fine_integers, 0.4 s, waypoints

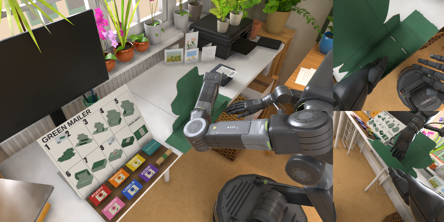R 290 -135 738, 17 12 -98, 82 53 21, 30, tips 56 104 74, 27 143 97, 4 153 102, -18 145 97, -40 123 85. L 381 8 802, -66 0 -75, -75 0 66, 29, tips 55 -104 74, 27 -144 97, 4 -153 103, -18 -145 97, -40 -123 85. Base. Camera 52 760 1609, 48 -54 -69, -76 -65 -2
29032,-13481,73846,14481,26658,2821,2961,5592,10377,7409,2651,14332,9674,418,15345,10194,-1759,14538,9698,-3979,12269,8497,38147,802,80168,17979,-18000,-6801,2941,5516,-10385,7412,2677,-14352,9672,441,-15301,10271,-1776,-14482,9690,-3957,-12310,8536,0,0,0

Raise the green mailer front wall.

26332,-18418,73107,14878,26130,3073,2980,5646,10384,7402,2720,14296,9647,453,15310,10219,-1771,14473,9701,-3987,12269,8494,37237,995,79218,17406,-17400,-7534,1443,5565,-10387,7358,2664,-14299,9651,341,-13701,11673,-1777,-14522,9653,-3955,-12319,8546,5,-1,0
